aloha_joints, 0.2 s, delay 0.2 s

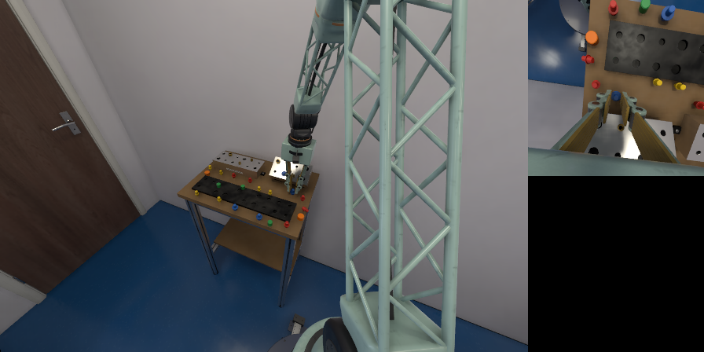R joints 17 29 122 0 28 27, 623 -184 924, 0 0 -100, 70 71 0, 23. Torso joints 82. Base. Head -21 39. Camera 60 179 1523, 72 -28 -63, -36 -93 0
[0.300, 0.510, 2.138, -0.003, 0.489, 0.478, 0.13, 0.082, 0.000, 0.000, 0.000, -0.367, 0.682]

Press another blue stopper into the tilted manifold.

[0.300, 0.516, 2.142, -0.004, 0.478, 0.479, 0.13, 0.082, 0.000, 0.000, 0.000, -0.365, 0.683]
